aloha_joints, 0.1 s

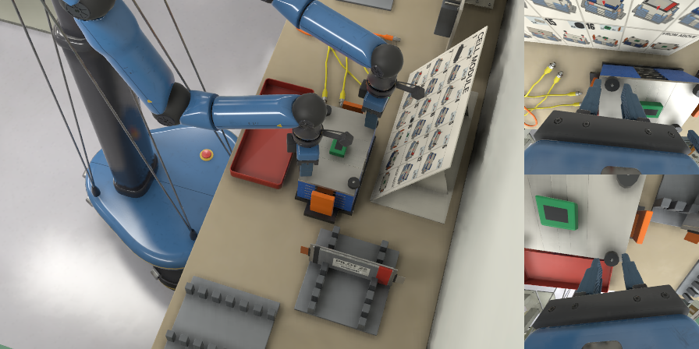R joints -6 13 95 0 -108 166, 510 -173 143, 0 0 -100, 33 -94 0, 37. L joints -21 44 46 0 -89 -166, 635 6 143, 0 0 -100, -12 -99 0, 37. Torso joints 802. Base. Camera 704 -1035 1677, -16 46 -87, 95 31 -2
[-0.362, 0.761, 0.795, -0.002, -1.559, -2.900, 0.40, -0.101, 0.232, 1.660, -0.004, -1.891, 2.905, 0.40, 0.802, 0.000, 0.000, 0.000]

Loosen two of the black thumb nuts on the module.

[-0.362, 0.766, 0.771, -0.002, -1.541, -2.900, 0.40, -0.100, 0.229, 1.643, -0.004, -1.872, 2.905, 0.40, 0.802, 0.000, 0.000, 0.000]
